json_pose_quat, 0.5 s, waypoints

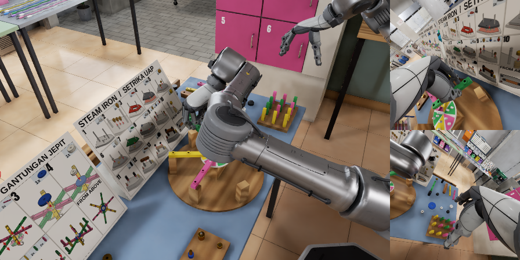R 511 -121 328, 0 0 -100, 100 0 0, 104, tips 9 -10 133, 25 112 135, 7 113 135, -11 113 131. L 688 198 151, 1 5 -100, -29 -96 -5, 10, tips 16 -35 134, 25 -61 135, 6 -60 135, -11 -47 60. Base. Camera 146 769 804, 52 -55 -66, -74 -67 -2
{"right": {"position": [0.511, -0.121, 0.328], "rotation": [0.000, 0.707, 0.707, -0.001], "gripper": 0.104, "thumb": [0.009, -0.010, 0.133], "index": [0.025, 0.112, 0.135], "middle": [0.007, 0.113, 0.135], "ring": [-0.011, 0.113, 0.131]}, "left": {"position": [0.688, 0.198, 0.151], "rotation": [0.025, -0.989, 0.148, -0.004], "gripper": 0.010, "thumb": [0.016, -0.035, 0.134], "index": [0.025, -0.061, 0.135], "middle": [0.006, -0.060, 0.135], "ring": [-0.011, -0.047, 0.060]}, "base": [0.000, 0.000, 0.000]}

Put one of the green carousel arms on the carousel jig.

{"left": {"position": [0.690, 0.183, 0.117], "rotation": [0.023, -0.988, 0.150, -0.005], "gripper": 0.000, "thumb": [0.016, -0.063, 0.123], "index": [0.023, -0.050, 0.131], "middle": [0.006, -0.046, 0.128]}}
